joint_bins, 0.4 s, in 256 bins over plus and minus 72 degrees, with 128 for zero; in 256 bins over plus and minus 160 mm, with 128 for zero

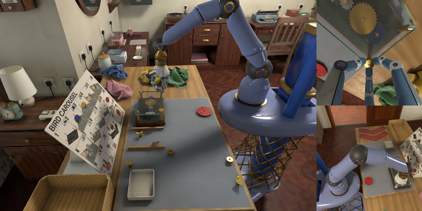R joints 13 30 7 96 -4 54 71, 537 -66 100, 0 0 -100, 25 -97 0, 17, tips 0 -17 145, 15 9 146, -14 7 145. Torso joints 515. Base. Camera 556 849 648, 0 -81 -58, -100 2 -3

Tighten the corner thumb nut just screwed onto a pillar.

113 128 109 128 140 128 200 5 128 128 128 128 128 128 129 129 128 128 128 128 128
